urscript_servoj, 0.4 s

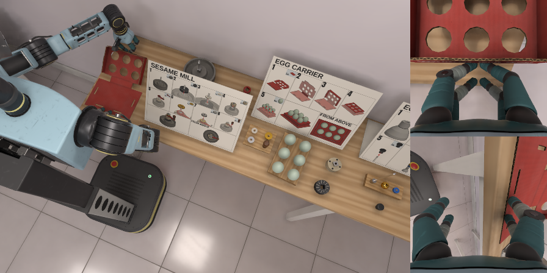R joints 19 10 -104 101 -19 -98 106, 222 32 -21, 59 -4 -80, 80 -6 59, 100, tips 18 -58 131, 19 58 131, -19 58 131, -19 -57 131. L joints 55 -2 -51 50 35 -88 -53, 573 26 86, 9 0 -100, 2 100 0, 3, tips 19 9 131, 19 -10 131, -19 -10 131, -19 10 131. Torso joints 823. Base. Camera -103 -567 1235, 31 10 -95, 32 -95 0
servoj([0.3296, 0.1699, -1.8123, 1.7611, -0.3318, -1.7041, 1.8499]) # right
rq_move(27) # right
set_thumb([0.018, -0.058, 0.131]) # right
set_index([0.019, 0.058, 0.131]) # right
set_middle([-0.019, 0.058, 0.131]) # right
set_ring([-0.019, -0.057, 0.131]) # right
servoj([0.9576, -0.0422, -0.8977, 0.8695, 0.6194, -1.5308, -0.9172]) # left
rq_move(249) # left
set_thumb([0.019, 0.009, 0.131]) # left
set_index([0.019, -0.010, 0.131]) # left
set_middle([-0.019, -0.010, 0.131]) # left
set_ring([-0.019, 0.010, 0.131]) # left
set_torso([0.823])
set_base([0.000, 0.000, 0.0000])

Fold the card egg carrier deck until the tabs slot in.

servoj([0.3313, 0.1758, -1.7991, 1.7575, -0.3041, -1.6858, 1.8414]) # right
rq_move(60) # right
set_thumb([0.018, -0.059, 0.131]) # right
set_index([0.019, 0.049, 0.133]) # right
set_middle([-0.019, 0.046, 0.134]) # right
set_ring([-0.019, -0.058, 0.131]) # right
servoj([0.9267, 0.0098, -0.8829, 1.0515, 0.6393, -1.6635, -0.8579]) # left
rq_move(248) # left
set_thumb([0.019, 0.010, 0.132]) # left
set_index([0.019, -0.010, 0.132]) # left
set_base([0.000, 0.000, -0.0002])
